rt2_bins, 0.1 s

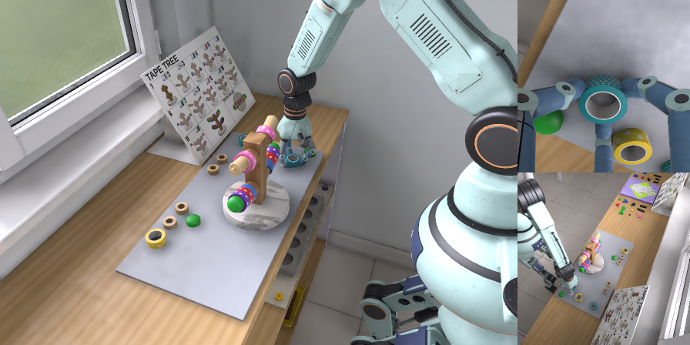R 415 -188 26, -1 0 -100, 99 12 -1, 40, tips 0 -28 146, 24 14 146, -24 14 146. Base. Camera 147 674 708, 31 -71 -63, -92 -40 -1

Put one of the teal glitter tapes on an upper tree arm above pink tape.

0 128 128 131 128 128 128 214 128 131 125 124 126 123 131 126 124 128 128 128
